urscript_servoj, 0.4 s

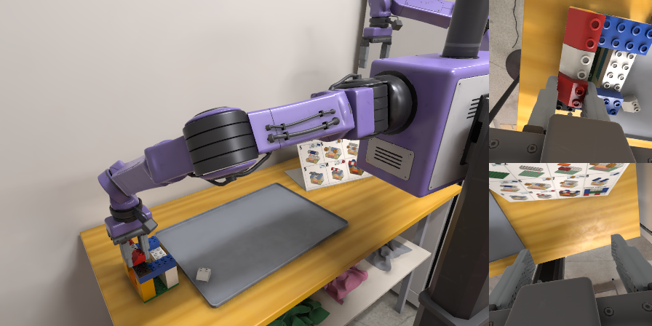R joints 127 54 75 93 65 131 172, 495 -278 474, 0 0 -100, 0 -100 0, 94. L joints 77 99 74 83 -63 -73 12, 319 660 111, -1 0 -100, 19 -98 0, 31. Torso joints 844. Base. Camera -330 700 640, 80 -42 -43, -47 -88 -2
servoj([2.2165, 0.9352, 1.3120, 1.6302, 1.1310, 2.2880, 3.0027]) # right
rq_move(0) # right
servoj([1.3377, 1.7339, 1.2927, 1.4399, -1.1059, -1.2691, 0.2145]) # left
rq_move(171) # left
set_torso([0.844])
set_base([0.000, 0.000, 0.0000])

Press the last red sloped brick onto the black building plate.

servoj([2.2161, 0.9341, 1.3120, 1.6293, 1.1311, 2.2880, 3.0029]) # right
servoj([1.3337, 1.7238, 1.2801, 1.4298, -1.1065, -1.2488, 0.2058]) # left
rq_move(255) # left
set_base([0.000, 0.000, -0.0001])
